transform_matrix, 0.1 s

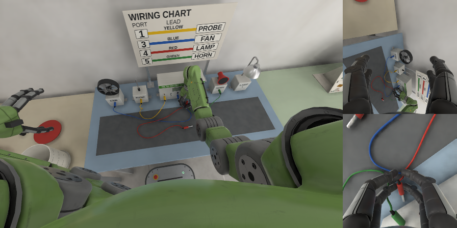R 533 -172 18, -15 7 -99, 59 80 -3, 5, tips 18 -11 147, 18 11 147, -18 13 147, -18 -12 147. L 396 439 349, 70 -11 -71, 69 -15 71, 126, tips 18 74 147, 18 -74 147, -18 -74 147, -18 74 147. Base. Head -9 63. Camera 96 -8 778, 45 -7 -89, -15 -99 0
right matrix: -0.791 0.594 -0.149 0.533 0.591 0.804 0.069 -0.172 0.161 -0.033 -0.986 0.018; gripper: 0.005; thumb: 0.018 -0.011 0.147; index: 0.018 0.011 0.147; middle: -0.018 0.013 0.147; ring: -0.018 -0.012 0.147
left matrix: 0.181 0.691 0.700 0.396 0.983 -0.146 -0.111 0.439 0.025 0.708 -0.706 0.349; gripper: 0.126; thumb: 0.018 0.074 0.147; index: 0.018 -0.074 0.147; middle: -0.018 -0.074 0.147; ring: -0.018 0.074 0.147
base: 0.000 0.000 0.000
head: -0.149 1.099

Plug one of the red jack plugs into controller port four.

right matrix: -0.791 0.593 -0.149 0.534 0.590 0.804 0.069 -0.172 0.161 -0.034 -0.986 0.023; gripper: 0.003; thumb: 0.018 -0.011 0.146; index: 0.018 0.008 0.146; middle: -0.018 0.001 0.143; ring: -0.018 0.003 0.140
left matrix: 0.181 0.690 0.701 0.396 0.983 -0.145 -0.111 0.439 0.025 0.709 -0.705 0.349
